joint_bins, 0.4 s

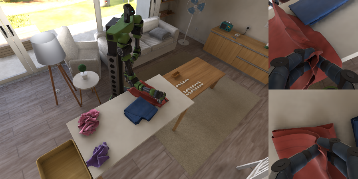R joints 28 16 92 50 -96 108, 562 -365 857, 11 16 -98, -56 -81 -20, 0, tips 0 4 141, 12 15 144, -12 17 144. L joints -92 -18 122 1 -55 96, 150 -218 874, 62 -56 -56, -78 -51 -36, 0, tips 0 7 145, 12 -6 147, -12 -5 147. Torso joints 599. Base. Camera 484 -1410 2140, -16 65 -75, 96 29 5

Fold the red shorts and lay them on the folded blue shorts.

136 125 115 132 133 111 0 128 128 128 128 128 128 128 128 128 114 143 90 103 139 136 0 128 128 128 128 128 128 128 128 128 128 128 128 128
